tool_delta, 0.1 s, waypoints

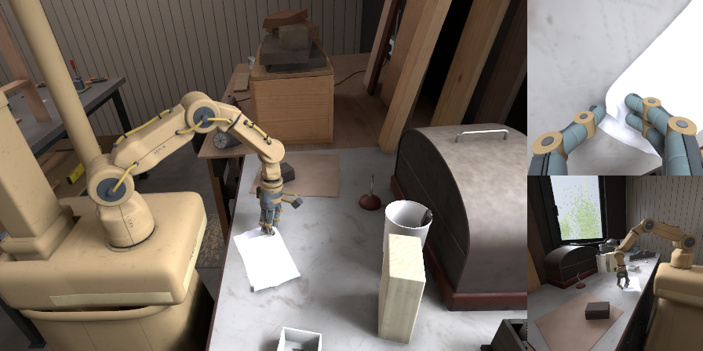R -34 626 703, -6 99 -11, -49 -12 -86, 17, tips 0 -16 123, 10 15 124, -10 16 124. Camera 644, -5 54 84, 100 9 0

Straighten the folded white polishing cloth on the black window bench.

R500500500501500499483t500509500i500491500m500491500
